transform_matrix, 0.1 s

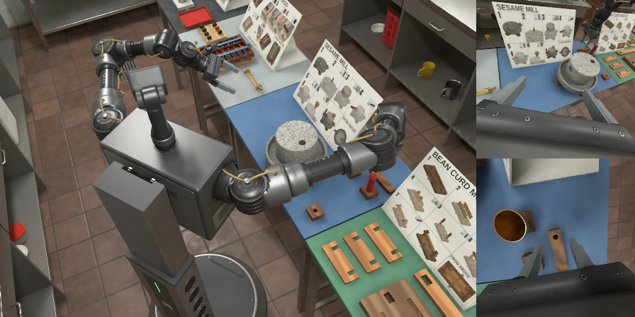R 602 -490 77, 5 9 -99, 86 -52 0, 53. L 546 100 300, 35 -74 -57, -90 -43 0, 110. Base. Camera -490 -655 1370, 51 38 -77, 52 -85 -8
right matrix: 0.515 0.855 0.053 0.602 0.851 -0.518 0.086 -0.490 0.101 0.001 -0.995 0.077; gripper: 0.053
left matrix: 0.248 -0.903 0.351 0.546 -0.517 -0.429 -0.740 0.100 0.819 0.002 -0.573 0.300; gripper: 0.110
base: 0.000 0.000 0.000

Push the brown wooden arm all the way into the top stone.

right matrix: 0.516 0.856 0.045 0.603 0.852 -0.518 0.073 -0.489 0.086 0.000 -0.996 0.072
left matrix: 0.248 -0.903 0.350 0.546 -0.517 -0.429 -0.740 0.100 0.819 0.003 -0.574 0.300
